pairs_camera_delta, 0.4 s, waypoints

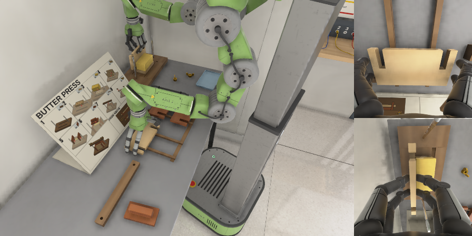R -213 -368 1264, 1 67 74, 94 25 -24, 5, tips 18 -10 145, 18 11 146, -18 10 145, -18 -11 146. L -147 81 1012, 0 68 74, -40 67 -62, 126, tips 18 92 134, 18 -93 134, -18 -92 135, -18 93 134. Base. Camera 819, 0 -68 -74

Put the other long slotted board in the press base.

R: position x=+2 y=+7 z=+7 rotation rx=+0.0 ry=-0.1 rz=+0.1 grip=-5 thumb thumb_x=+0 thumb_y=+29 thumb_z=-19 index index_x=+0 index_y=-43 index_z=-32 middle middle_x=+0 middle_y=-40 middle_z=-29 ring ring_x=+0 ring_y=+40 ring_z=-29 | L: position x=+2 y=+3 z=+3 rotation rx=+0.4 ry=-0.5 rz=-0.5 thumb thumb_x=+0 thumb_y=+0 thumb_z=+0 index index_x=+0 index_y=-1 index_z=+0 middle middle_x=+0 middle_y=-2 middle_z=-1 ring ring_x=+0 ring_y=+2 ring_z=-1 | base forward=-1 left=+0 turn_left=+0.0
